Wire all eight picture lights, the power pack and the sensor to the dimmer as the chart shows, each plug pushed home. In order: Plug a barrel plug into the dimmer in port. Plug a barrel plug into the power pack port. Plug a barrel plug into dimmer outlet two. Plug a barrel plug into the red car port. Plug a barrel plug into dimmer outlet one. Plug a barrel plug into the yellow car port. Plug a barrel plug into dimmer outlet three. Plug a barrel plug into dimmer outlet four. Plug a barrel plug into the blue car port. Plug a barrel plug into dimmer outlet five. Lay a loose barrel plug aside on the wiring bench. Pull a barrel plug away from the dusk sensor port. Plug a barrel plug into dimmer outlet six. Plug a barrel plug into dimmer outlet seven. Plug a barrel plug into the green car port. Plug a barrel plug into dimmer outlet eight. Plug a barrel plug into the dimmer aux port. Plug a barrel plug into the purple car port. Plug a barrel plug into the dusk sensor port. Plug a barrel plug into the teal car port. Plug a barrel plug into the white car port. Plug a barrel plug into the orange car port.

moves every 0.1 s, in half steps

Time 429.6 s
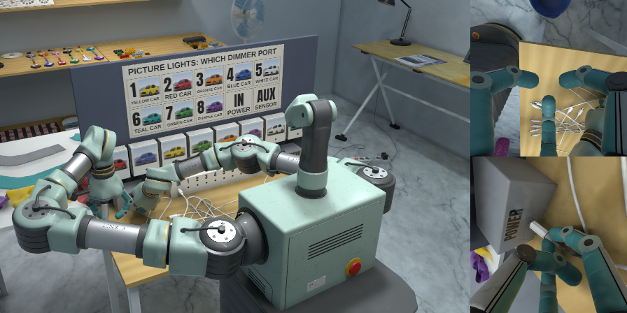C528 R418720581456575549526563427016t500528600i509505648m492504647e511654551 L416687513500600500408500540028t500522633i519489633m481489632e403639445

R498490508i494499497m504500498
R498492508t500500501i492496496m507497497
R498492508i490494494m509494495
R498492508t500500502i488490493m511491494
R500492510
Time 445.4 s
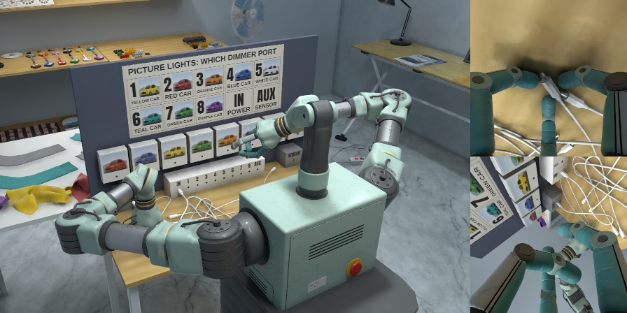C528 R503664583420554526501545411033t500528603i520511647m480511647e619629581 L434729540500600500400500510025t500520633i518489632m482490632e409666474

hold
Lt500496500i496503500m504502500
Lt500496500i496502500m504502500
Lt500501500i500499500m501501500
Lt500500499i498501498m502501498
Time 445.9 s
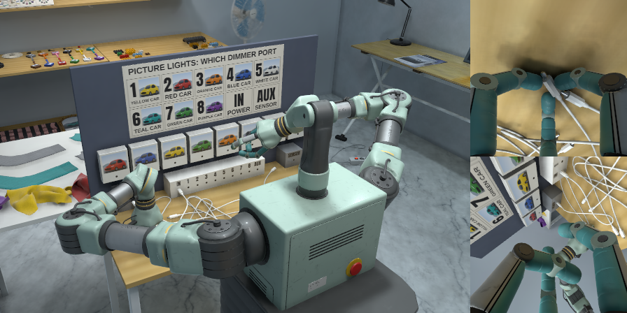C528 R503664583420554526501545411033t500528603i520511647m480511647e619629581 L434728540500600500400500510018t500517633i514491633m486491633e409666474

Lt500498498i496503497m504503497
Lt500497498i496503497
Li498502499m502502499
hold
L500494498i500501501
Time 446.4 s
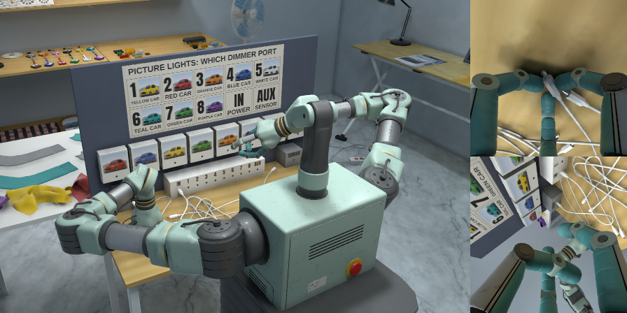C528 R503664583420554526501545411033t500528602i520511647m480511647e619629581 L434729540500600500400500510015t500517632i512493631m487492632e409666474

L500488498
L500480498
L500476498
L500476498
L500476498
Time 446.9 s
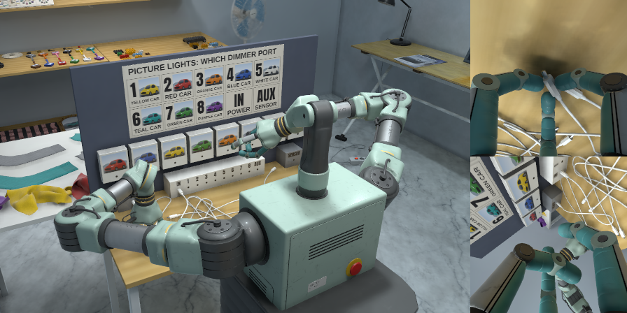C528 R503664583420554526501545411033t500528603i520511647m480511647e619629581 L434725540500600500400500510015t500517632i512493632m487492632e409664474

L500478498
Li499501499m500503499
hold
hold
hold
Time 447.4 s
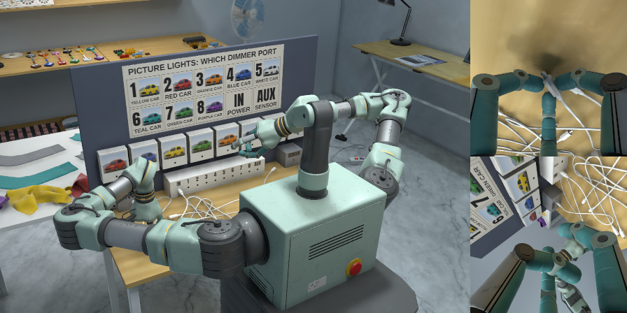C528 R503664583420554526501545411033t500528603i520511647m480511647e619629581 L434723540500600500400500510015t500517632i512492632m486493632e409662474

R499496496 L502480500500504500500
R496496493 L503460503500508500500
R490496491 L504438507500514500500i501502500
R488496491500500502500 L506428510500518500500
R486496491 L507426514500524500500
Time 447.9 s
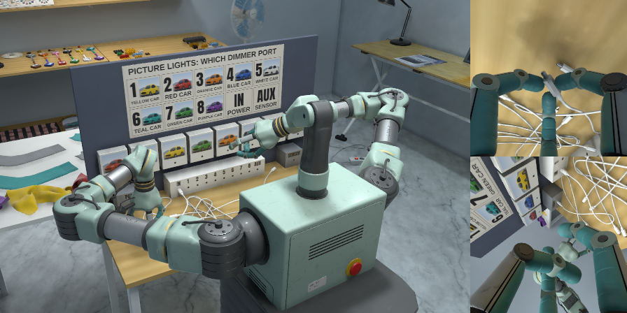C528 R501664582420553526501545411033t500528602i520511647m480511647e617629582 L435712542500600500402500519015t500517632i512493632m486493632e409656476

R486496489 L511430515500530500500
R487496487498500501500 L512438517501534502500
R489496487 L512446517501536504500
R488496489497502503500 L512452519503536507500
R488496489 L512458517503536507500
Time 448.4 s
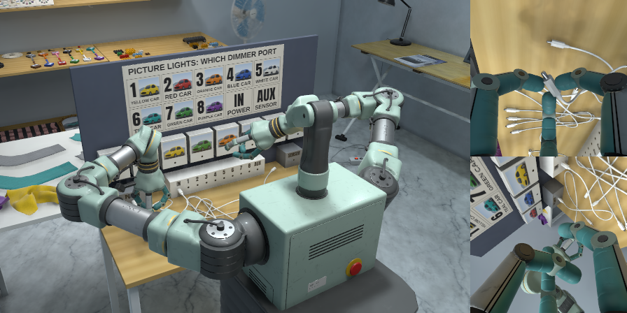C528 R498663580419553526500544410033t500528602i520511647m480511647e614629583 L437700546497600501410497544015t500517632i512493632m486493632e411646480

R486496489499500504500e483496504 L512462517504536507500
R486494489 L510466517506536508500
R486494489 L511468515506536508500
R486496489500500502500 L511468515506536508500
R486496489 L511470515508536508500
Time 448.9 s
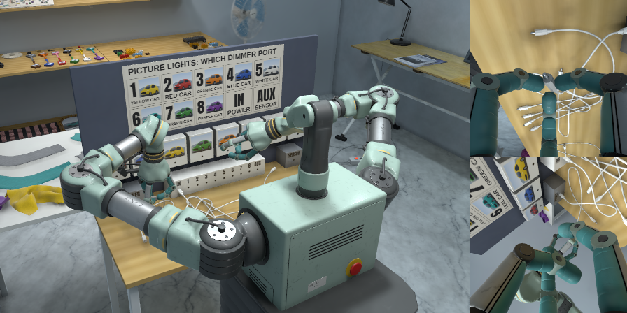C528 R495663578418551525499543410033t500528603i520511647m480511647e610628584 L439693551492599507427490567014t500516632i513493632m487494631e413640483

R486496489497500503500 L511472515508536508500t500497499i499502499m503501499
R486496489 L511476513508536508500t500498500i497501499
R486496489 L511476513511534507500
R487496487500500502500 L509478512511534507500
R487496487 L509478512511534507500t500498499
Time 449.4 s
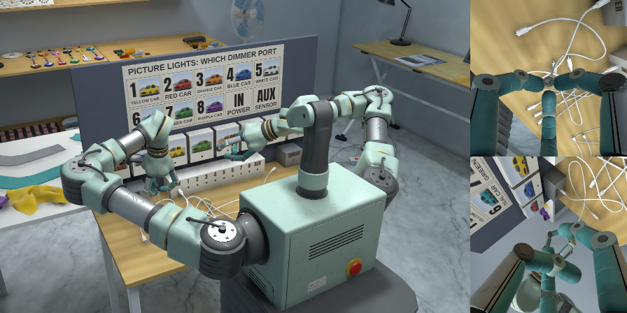C528 R491662575417550525498542409033t500528603i520511647m480511647e606628585 L441688555490598517449480584012t500515632i511492632m489494631e414636483

R487496487500500502500 L509480512511536507500i498503499m501500500
R486496489500500502500 L509480512511536505500
R486494489499500504500 L509480512512536503500
R488496489 L509480512512534503500
R488496489 L511482513512534503500
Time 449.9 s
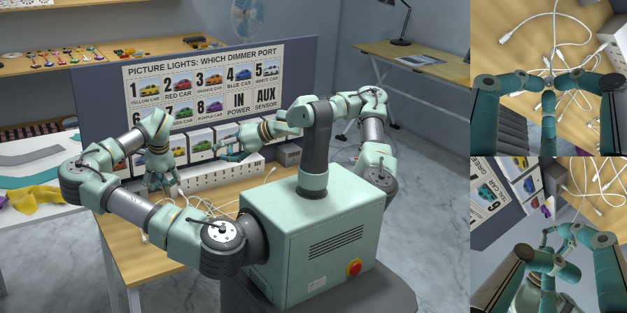C528 R488662573416549524498541409033t500528602i520511647m480511647e603629586 L443684558493596528474471592011t500515633i511493632m490494631e413635481

R488496489500500502500 L511482513512534503500
R486496489 L509482514512536501500
R486496489497500503500 L509482514514536501500
R486496489e481498502 L509484512514536501500
R486496489 L509484512512534501500
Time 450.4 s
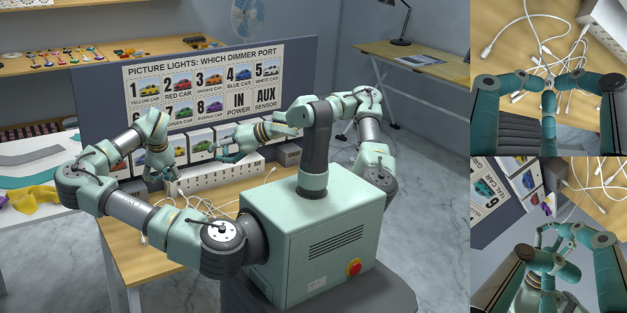C528 R485662571415548524497540408033t500528603i520511647m480511647e599629586 L446681562500593538501462593011t500515633i511493632m490494631e412637479

R486494489500500502500 L509484512513534499500
R488496489 L507484512513534497500
R489496487500500502500 L507486514513536497500
R487496487499500504500 L507484514513536497500
R487494487 L509486514513534497500
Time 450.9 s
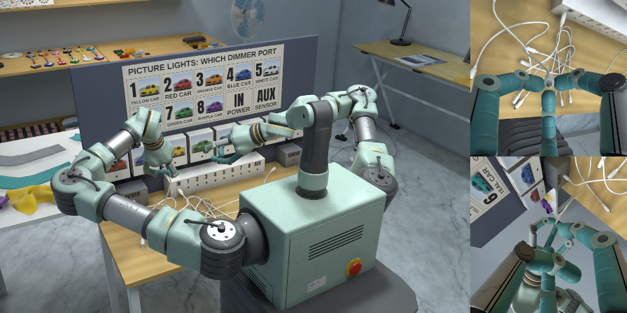C528 R482661569415547523496539408033t500528603i520511647m480511647e595628587 L448677566514588545525453585011t500515633i511492632m490494631e410639477

R488496489 L509486512513534495500
R488494491500500502500 L507486514513534495500i499504498
R486496489 L507486514513534495500
R486496489497500503500 L507488514512534493500
R486496489 L507488514512534493500
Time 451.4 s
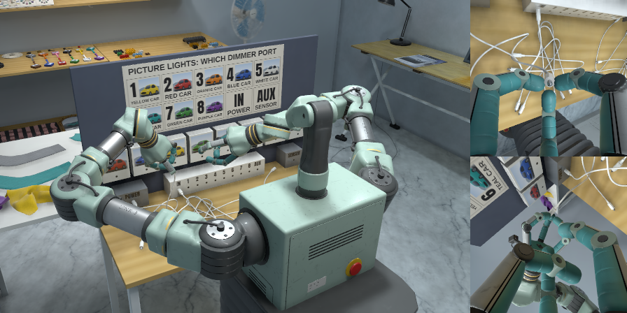C528 R478660567414545523496538408033t500528602i520511647m480511647e591629587 L449675569530583547544444571011t500515633i512493632m490494631e410643477

R490496490 L507490514512534493500
R492496492 L507490514512534491500
L507492514512534491500t500497498
L507492514510534490500
L509492514510534490500
